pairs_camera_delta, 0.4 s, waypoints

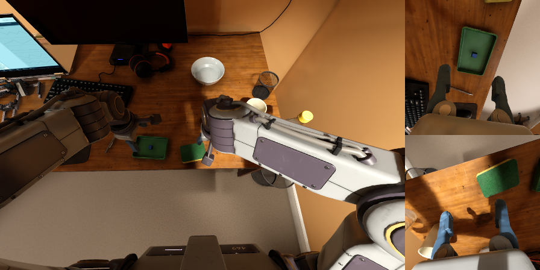R 33 18 462, 0 36 93, -100 2 -1, 72. L -208 4 467, 0 36 93, -11 93 -36, 72. Base. Camera 1312, 0 -36 -93

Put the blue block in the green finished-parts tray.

R: position x=+0 y=+0 z=+0 | L: position x=+0 y=-2 z=-7 rotation rx=-0.2 ry=+0.0 rz=+0.0 | base forward=+0 left=+0 turn_left=+0.0
